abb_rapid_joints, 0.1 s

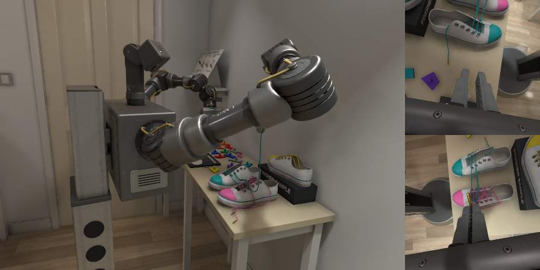R joints 135 50 -98 115 -68 46 -95, 433 -218 314, 2 49 -87, 100 -6 -1, 2. L joints 123 47 -110 111 -49 39 73, 481 180 214, -8 -58 -81, -99 13 0, 12. Torso joints 609. Base. Camera -154 -898 507, 45 86 -25, 89 -46 4
T_ROB_R: MoveAbsJ [135.0,50.4,-98.2,114.7,-68.1,45.8,-94.6], vmax, fine, tool0;
T_ROB_R: g_MoveTo 2.5;
T_ROB_L: MoveAbsJ [123.3,46.9,-110.1,110.8,-49.3,39.5,72.8], vmax, fine, tool0;
T_ROB_L: g_MoveTo 12.4;
Set_torso [608.9];
Set_base [0.0,0.0,0.0];

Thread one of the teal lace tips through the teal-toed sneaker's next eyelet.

T_ROB_R: MoveAbsJ [131.0,39.3,-100.8,118.5,-69.2,36.5,-87.4], vmax, fine, tool0;
T_ROB_R: g_MoveTo 0.4;
T_ROB_L: MoveAbsJ [123.2,47.0,-110.1,110.7,-49.3,39.6,72.6], vmax, fine, tool0;
Set_base [-0.1,0.0,0.0];
